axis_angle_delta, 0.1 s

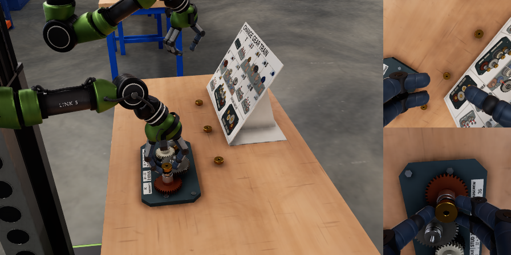R 331 -161 87, 1 0 -100, -100 -5 -1, 23, tips 0 -23 146, 12 18 146, -12 16 147. L 418 202 252, 0 0 -100, 85 52 0, 38, tips 0 28 130, 12 -27 130, -12 -27 131. Base. Camera 327 -951 698, 8 84 -53, 99 -10 -2

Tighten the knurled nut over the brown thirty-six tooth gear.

right position: 0.1 0.1 0.0; rotation: 0.00 0.00 -1.00 19.0; gripper: 0.6; thumb: 0.0 0.8 -0.2; index: 0.0 -0.7 -0.1; middle: 0.0 -0.4 -0.2
left position: 0.0 0.0 0.0; rotation: -0.05 1.00 0.03 0.1; gripper: 3.7; thumb: 0.0 0.0 0.0; index: 0.0 0.0 0.0; middle: 0.0 0.0 0.0
